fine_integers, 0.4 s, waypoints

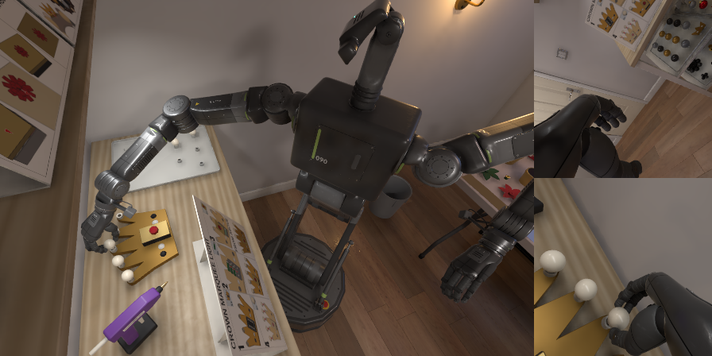R 531 -534 66, -1 0 -100, 99 -11 -1, 27, tips 14 25 124, 24 67 125, 6 66 125, -10 43 56, -22 42 51. L 113 434 162, 36 27 -89, -77 63 -11, 60, tips 15 -9 124, 21 -84 125, 4 -84 125, -12 -85 122, -27 -84 111. Base. Camera 632 90 896, -58 -31 -75, -53 85 5
53122,-53361,6594,-23386,-20950,108,2688,1438,2469,12436,2444,6680,12517,597,6633,12505,-991,4289,5606,-2185,4183,5089,11323,43388,16214,-11805,24100,1260,6006,1535,-930,12436,2098,-8447,12544,413,-8424,12513,-1241,-8513,12160,-2662,-8356,11069,0,0,0

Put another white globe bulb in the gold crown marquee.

53128,-53380,6455,-28801,-12480,29,1211,1708,4169,12032,2349,6121,12387,564,5538,12045,-1008,4274,5592,-2115,4101,5161,11314,43373,16223,-11812,24112,1246,6003,1545,-901,12437,2096,-8412,12555,409,-8404,12485,-1244,-8581,12159,-2751,-8684,10918,6,12,-5
